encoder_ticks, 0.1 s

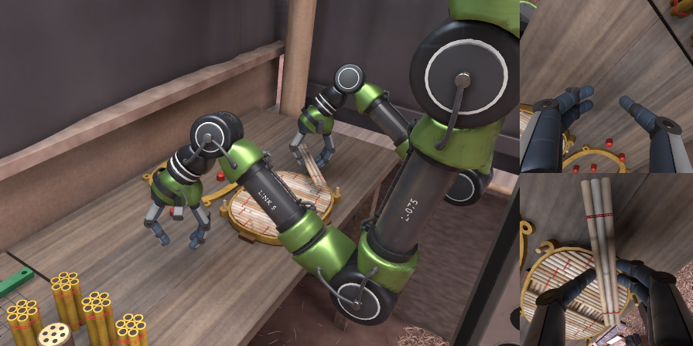R joints 12 -15 136 28 -90 143, 389 -231 70, 1 2 -100, -83 -55 -2, 27, tips 0 -22 145, 12 21 146, -12 22 147. L joints -5 3 125 -22 -93 -152, 492 223 98, 0 0 -100, 87 50 0, 36, tips 0 27 145, 12 -26 147, -12 -26 146. Torso joints 576. Base. Camera 91 787 675, 34 -78 -53, -90 -43 5
2186,1880,3599,2371,1019,3673,27,0,-22,145,12,21,146,-12,22,147,1987,2079,3466,1800,995,313,36,0,27,145,12,-26,147,-12,-26,146,576,0,0,2048

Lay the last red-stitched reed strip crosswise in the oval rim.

2127,1895,3586,2407,991,3617,11,0,-19,145,12,19,146,-12,20,146,1987,2079,3466,1800,995,313,36,0,26,145,12,-26,147,-12,-27,147,576,0,0,2048
